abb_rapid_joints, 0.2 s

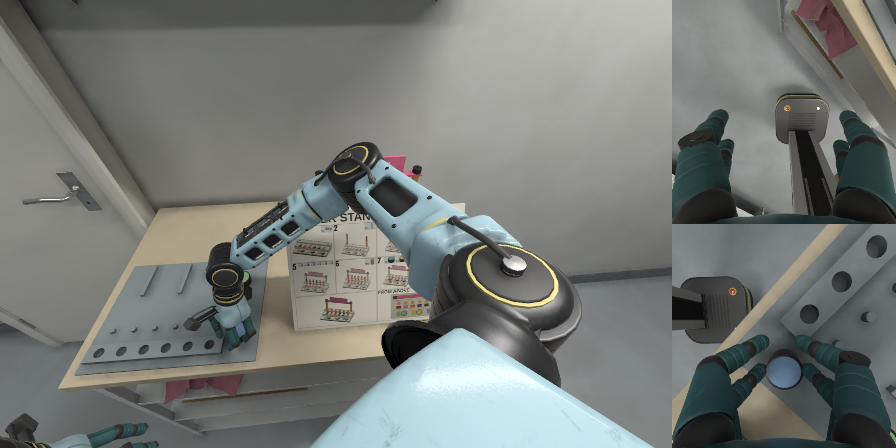R joints 83 36 -116 91 92 -47 54, 464 -111 37, 0 25 -97, 100 -2 0, 25, tips 19 -23 130, 19 18 129, -19 28 131, -19 -27 131. L joints 49 47 -67 120 -118 96 -24, 383 150 119, 0 0 -100, 0 -100 0, 112, tips 19 66 131, 19 -66 131, -19 -66 131, -19 66 131. Torso joints 814. Base. Head -50 45. Camera 106 -63 667, 45 -55 -70, -77 -64 0
T_ROB_R: MoveAbsJ [82.5,35.9,-116.3,91.5,92.0,-47.2,54.2], vmax, fine, tool0;
T_ROB_R: g_MoveTo 24.8;
T_ROB_R: Set_thumb [18.7,-22.7,129.8];
T_ROB_R: Set_index [18.6,18.4,128.8];
T_ROB_R: Set_middle [-18.6,27.9,130.9];
T_ROB_R: Set_ring [-18.6,-27.3,130.9];
T_ROB_L: MoveAbsJ [48.9,46.6,-67.0,119.6,-117.8,95.5,-24.1], vmax, fine, tool0;
T_ROB_L: g_MoveTo 111.7;
T_ROB_L: Set_thumb [18.6,66.1,131.0];
T_ROB_L: Set_index [18.6,-66.1,131.0];
T_ROB_L: Set_middle [-18.6,-66.1,131.0];
T_ROB_L: Set_ring [-18.6,66.1,131.0];
Set_torso [813.6];
Set_base [0.0,0.0,0.0];
Set_head [-50.4,44.6];

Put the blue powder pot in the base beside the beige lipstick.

T_ROB_R: MoveAbsJ [84.5,37.3,-115.5,93.7,92.8,-49.3,54.1], vmax, fine, tool0;
T_ROB_R: g_MoveTo 24.2;
T_ROB_R: Set_thumb [18.7,-22.6,129.9];
T_ROB_R: Set_index [18.6,18.2,128.8];
T_ROB_R: Set_middle [-18.6,19.2,129.0];
T_ROB_R: Set_ring [-18.6,-18.5,129.1];
T_ROB_L: MoveAbsJ [48.9,46.6,-67.0,119.7,-117.8,95.5,-24.1], vmax, fine, tool0;
Set_base [-0.1,0.1,0.0];
